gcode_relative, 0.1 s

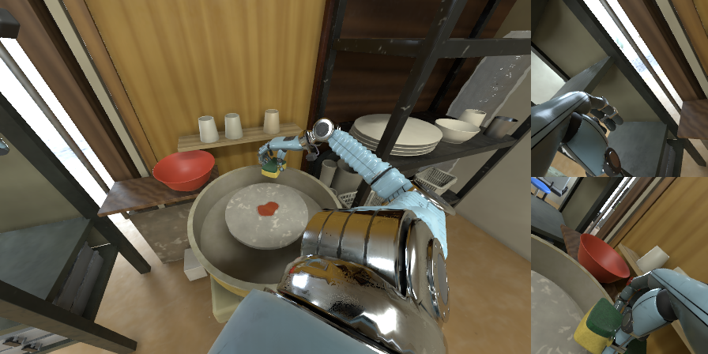R 310 -600 185, 8 -4 -100, 100 2 8, 50, tips 16 51 128, 25 118 127, 6 117 127, -11 113 123, -28 115 106. L 600 -101 453, 0 0 -100, -100 0 0, 108, tips 16 -23 126, 25 -155 127, 6 -155 127, -11 -156 122, -28 -156 103. Camera 70 -77 580, 36 -70 -62, -89 -46 0

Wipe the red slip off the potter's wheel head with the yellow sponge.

T1 G91 G1 X-13.4 Y11.9 Z-4.6 A0.1 B0.1 C4.1 S47.0
